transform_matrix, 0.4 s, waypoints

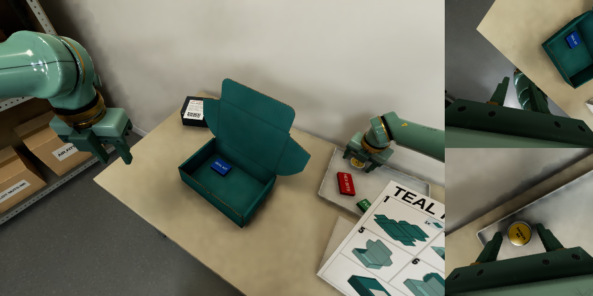R 564 -477 21, 16 -18 -97, -74 -67 0, 72. L 401 228 263, 3 1 -100, -3 -100 -1, 40. Base. Head 0 50. Camera 136 0 611, 64 0 -77, 0 -100 0
right matrix: 0.650 -0.743 0.161 0.564 -0.721 -0.669 -0.179 -0.477 0.241 0.000 -0.970 0.021; gripper: 0.072
left matrix: 0.999 -0.031 0.027 0.401 -0.031 -0.999 0.006 0.228 0.027 -0.007 -1.000 0.263; gripper: 0.040
base: 0.000 0.000 0.000
head: 0.001 0.873

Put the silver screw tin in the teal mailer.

right matrix: 0.659 -0.734 0.167 0.561 -0.711 -0.680 -0.181 -0.476 0.246 0.001 -0.969 0.020; gripper: 0.041
left matrix: 0.999 -0.031 0.027 0.400 -0.031 -0.999 0.006 0.228 0.027 -0.007 -1.000 0.263
